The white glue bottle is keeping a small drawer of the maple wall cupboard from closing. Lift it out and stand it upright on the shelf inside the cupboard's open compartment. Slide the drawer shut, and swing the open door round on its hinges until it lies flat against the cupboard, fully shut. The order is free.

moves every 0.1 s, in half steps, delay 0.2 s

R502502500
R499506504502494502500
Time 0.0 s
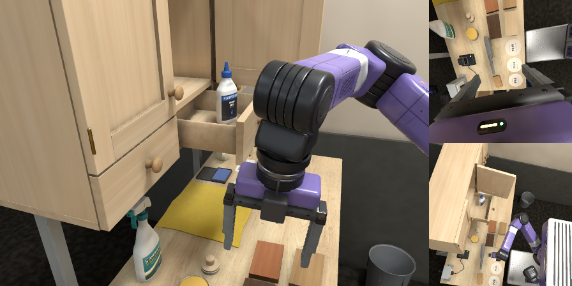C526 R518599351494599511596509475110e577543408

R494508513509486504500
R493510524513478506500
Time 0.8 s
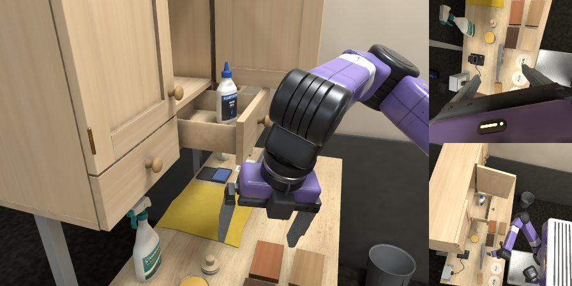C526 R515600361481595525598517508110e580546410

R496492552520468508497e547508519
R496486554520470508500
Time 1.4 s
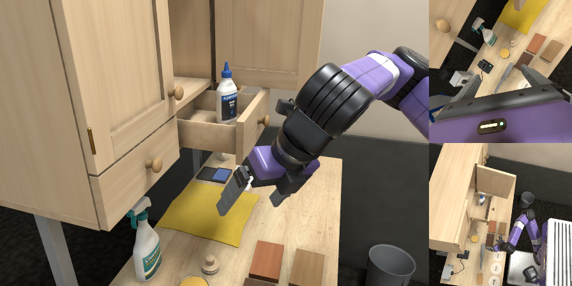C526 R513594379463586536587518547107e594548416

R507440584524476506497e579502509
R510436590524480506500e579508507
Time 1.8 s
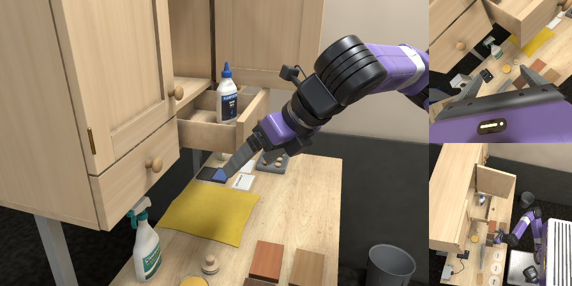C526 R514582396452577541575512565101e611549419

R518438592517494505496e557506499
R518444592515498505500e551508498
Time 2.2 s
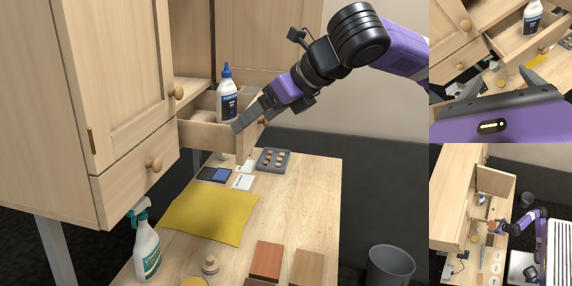C526 R518567417446569547569505572097e625551419

R512474610514510507500e529518500
R506488613514512507500e519520502
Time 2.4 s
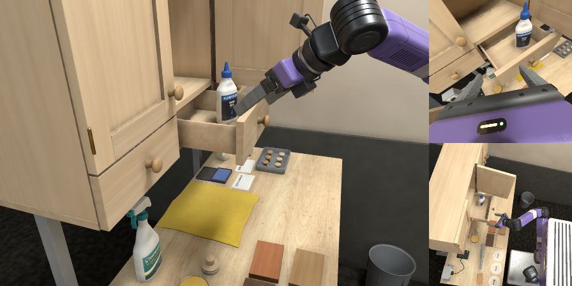C526 R520562428445566551570503571097e630552418

R502500612512514508500e509526506
R492510604509514506500e495522507
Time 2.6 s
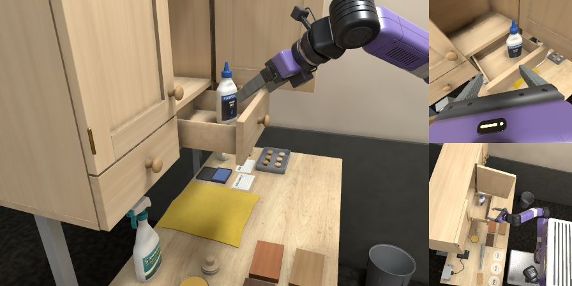C526 R521559440446562556573501569097e633554418

R479516592507514505500e479516508
R475516570505512505500e473510507
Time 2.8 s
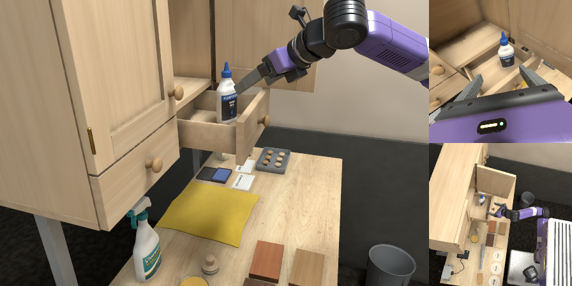C526 R522559453447559561576501565097e634556419

R478514545505510503500
R486512523
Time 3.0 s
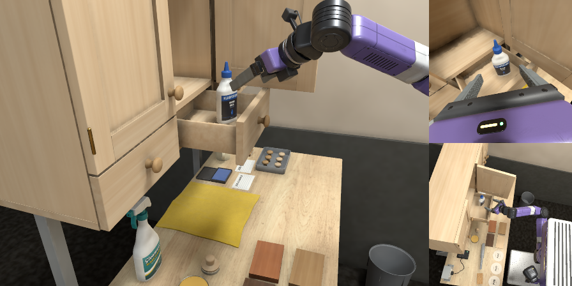C526 R519561463449557565579500561097e632558420

R493508507
R500504500
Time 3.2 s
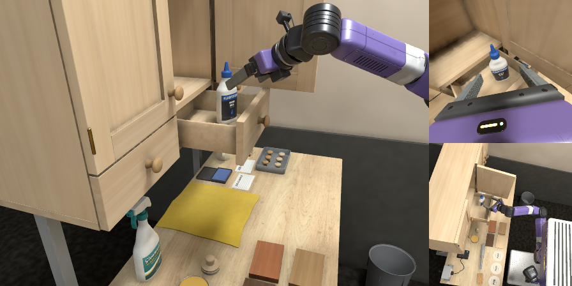C526 R517562467451555567581500559097e629559420

hold
hold
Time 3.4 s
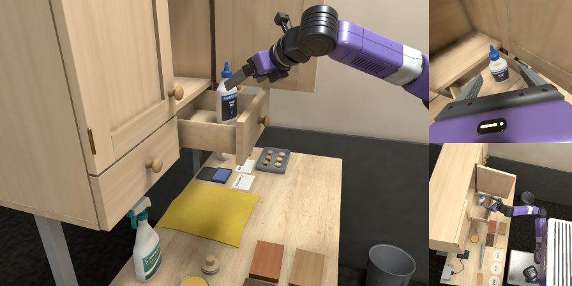C526 R517562468451555568581500559097e628559421

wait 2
R501506496
hold
R500506498
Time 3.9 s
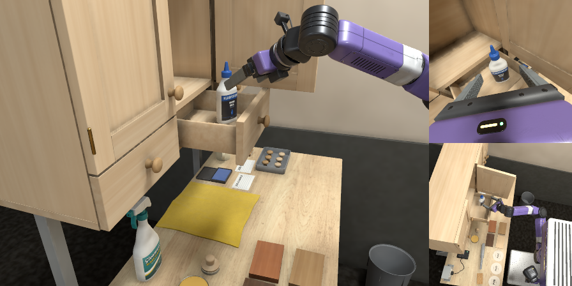C526 R517562468451555568581500559097e628559421

hold
hold
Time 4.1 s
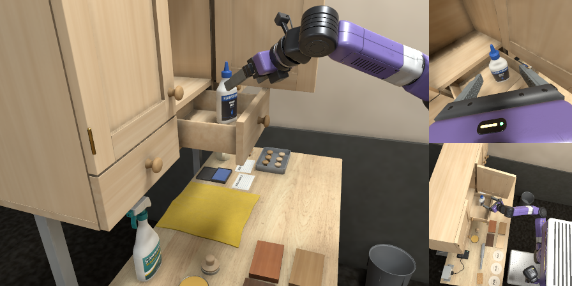C526 R517562467451555568581500559097e628559421

R490516510
R478528523
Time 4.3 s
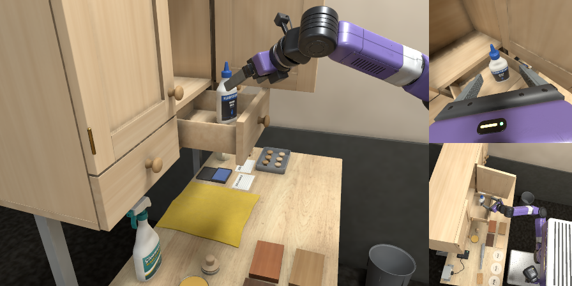C526 R517562467451555568581500559097e628559421

R471534530498498500500
R472534532
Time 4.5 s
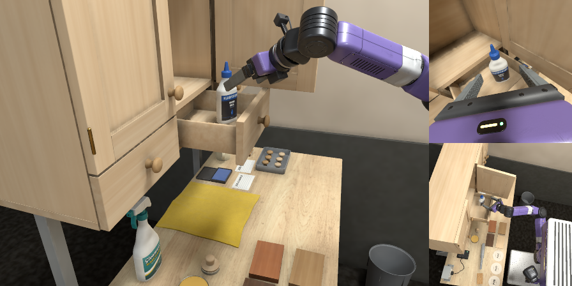C526 R516563468451555568581500559097e627560421

R472534534
R470536533
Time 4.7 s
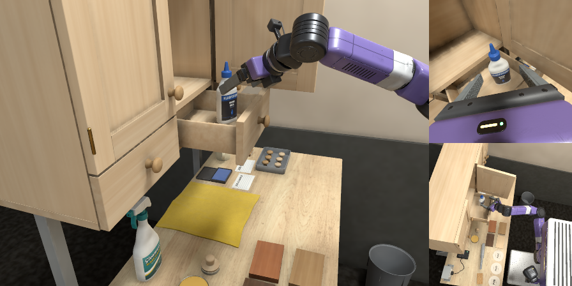C526 R513567472451556567581501559097e625562422

R473532528
R478528525
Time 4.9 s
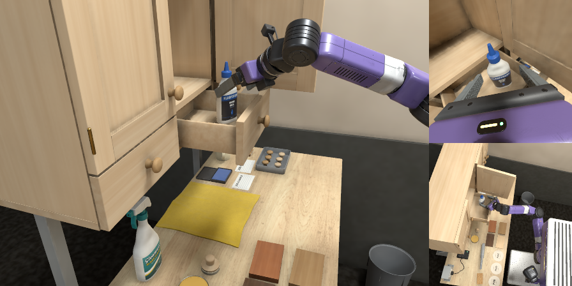C526 R510570476451556566581501559097e622564422

R485522519
R488514513
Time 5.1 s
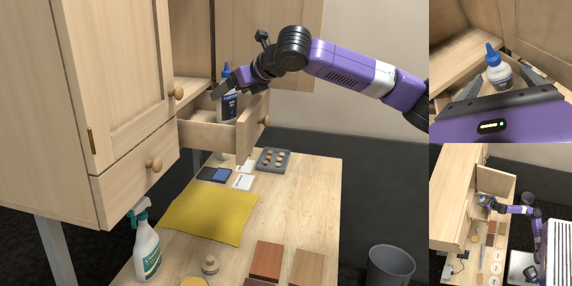C526 R507573480451556566581501559097e619566423

R493508505
hold
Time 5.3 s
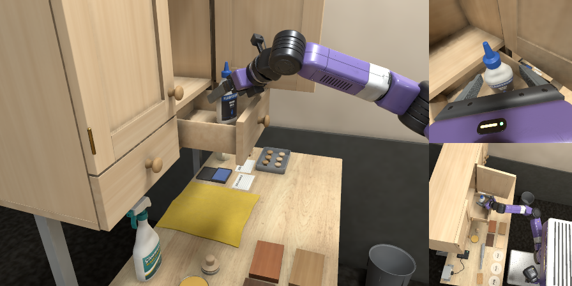C526 R505576482451556566581501559097e617568423

hold
R502502498500500500460
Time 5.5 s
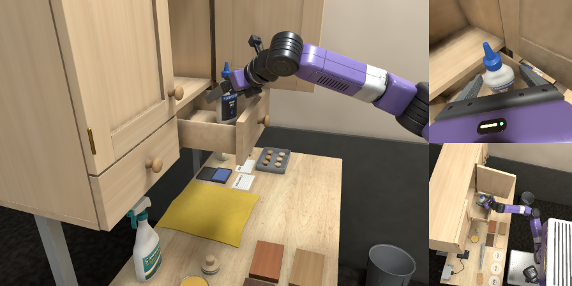C526 R504576483450556567581501559097e616568423

R502504498500500500460
R502504498500500500460
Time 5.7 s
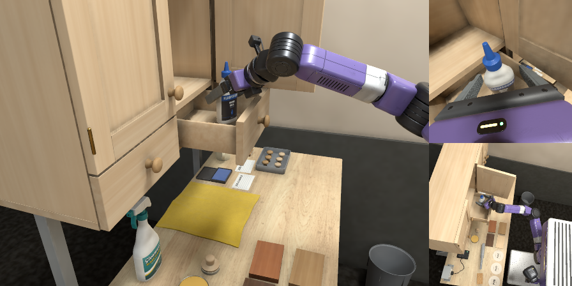C526 R504576483450556567581501559097e616568423

R502504500500500500460
R502502500500500500460
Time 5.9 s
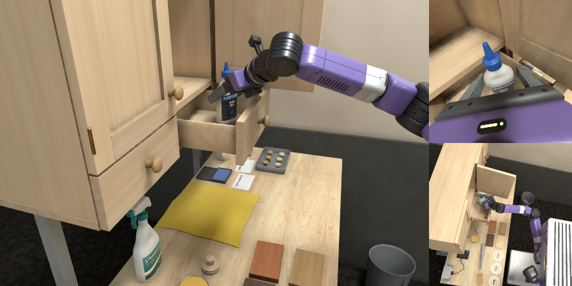C526 R504576483450556567581501559072e616568423

R502502500500500500490
R500500498500500500490
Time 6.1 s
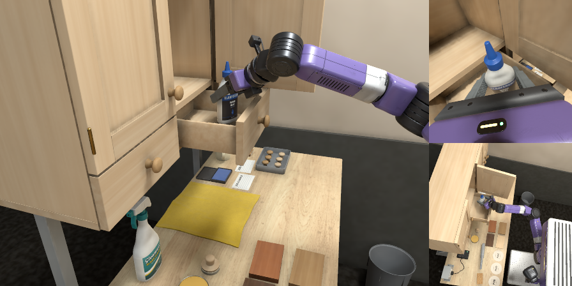C526 R504576483450556566580501559064e616568423

R499492496500500500490
R499478496
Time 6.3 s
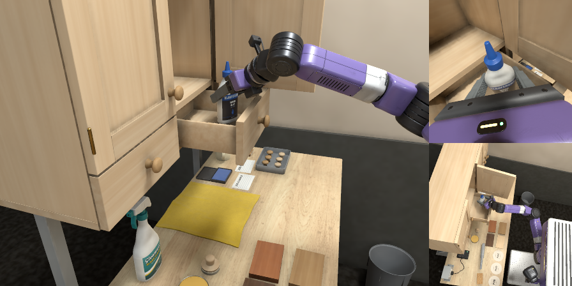C526 R504576483451556566581501559064e616568423

R501462496
R501446494
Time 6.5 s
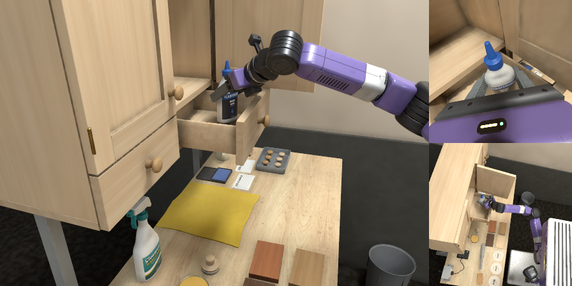C526 R504575483451556566581501559064e616568423

R501434496e488452490
R499426496
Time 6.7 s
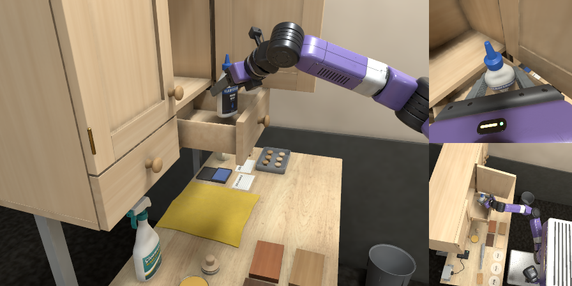C526 R504568483451556566581501559064e615563423

R500430498
R498440500502502500500
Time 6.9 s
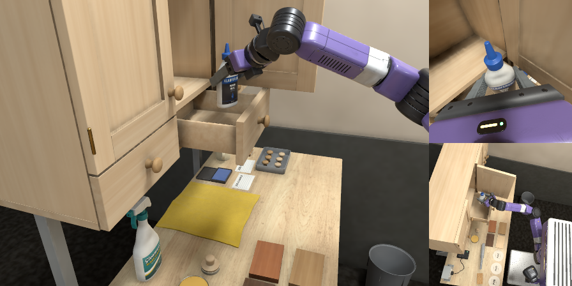C526 R504560483451556566580501559064e613558421

R500452500
R500466498
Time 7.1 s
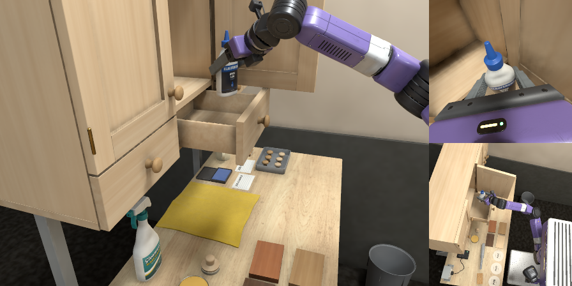C526 R504555483451556566581501559064e612556421

R502484500
R500496498
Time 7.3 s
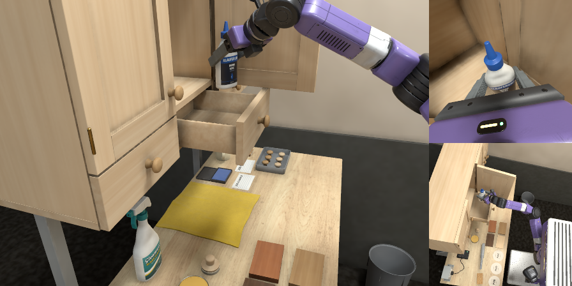C526 R504549483451556567581500559064e609551419

hold
hold
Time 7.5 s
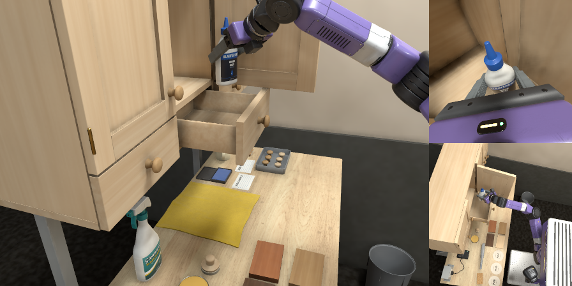C526 R504548483451556567581500559064e609551419

R477502498500498500500
R451502498500496500500
R432502497500494500500
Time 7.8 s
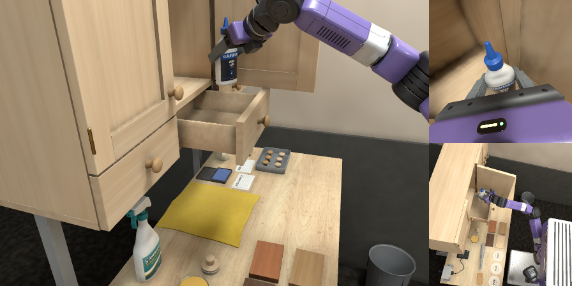C526 R503548483451556567581500559064e609551419

R426500496500492502500
R424500497500492502500e431492483
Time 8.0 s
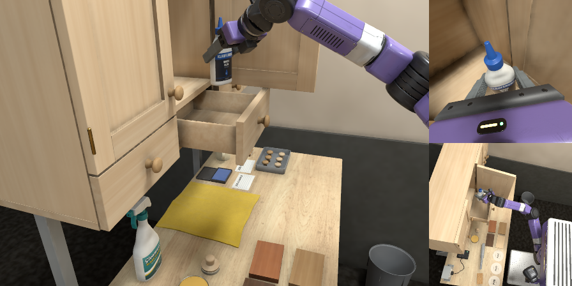C526 R498548483450556566580500560064e604551419

R422498497502494500500e428490476
R424500497502494500500e425490472
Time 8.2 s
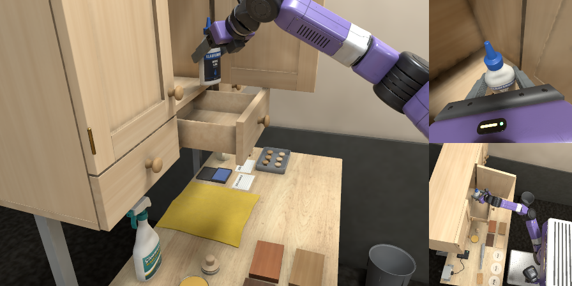C526 R490548483448556564578501562064e596551417

R428504498502494502500
R439506500502494502500
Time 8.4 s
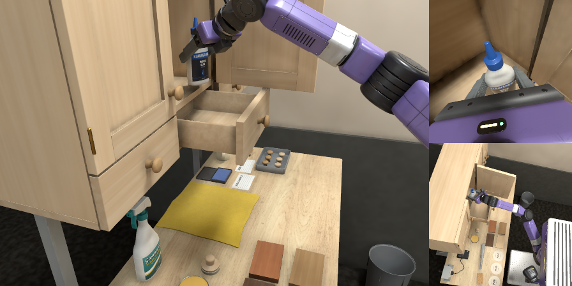C526 R481547484447556563577501564064e588550415

R449508500500494500500
R463512499
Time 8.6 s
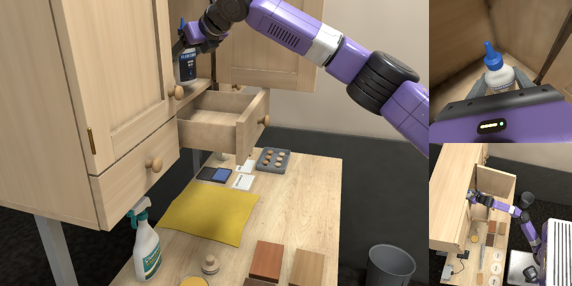C526 R473548484445556562575501566064e580549412

R477514498
R490510500
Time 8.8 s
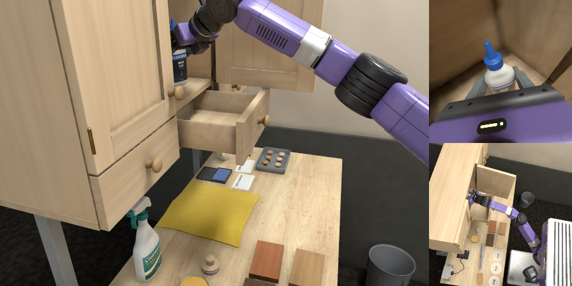C526 R467549484444556560573501568064e573549409

hold
hold
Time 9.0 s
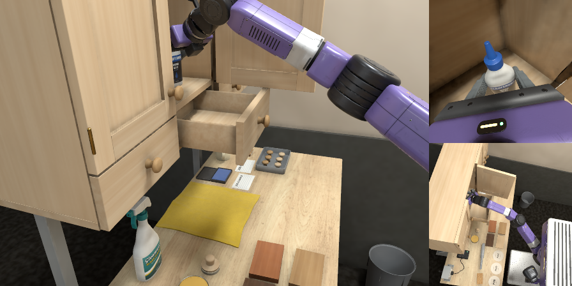C526 R464550484444556560573501568064e570550407

hold
R502502498
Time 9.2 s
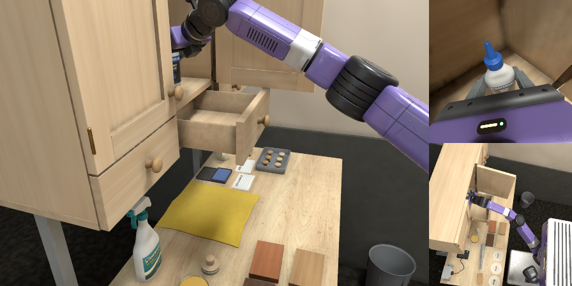C526 R464550484443556560573501568064e570550407

hold
R502506498
R502510498
R502512498
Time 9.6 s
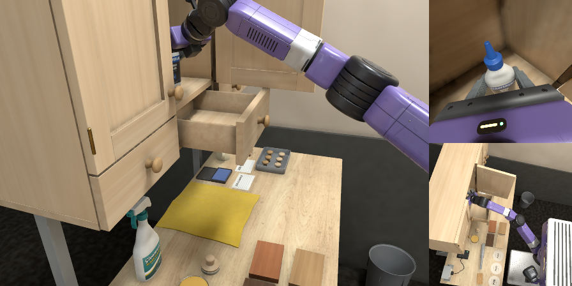C526 R463550484443556560573501568064e570550407

R499512496
R499510496
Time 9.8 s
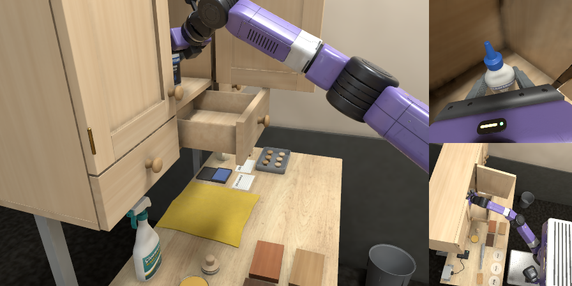C526 R464551484443556560573500568064e570550408

R501510496
R502514498
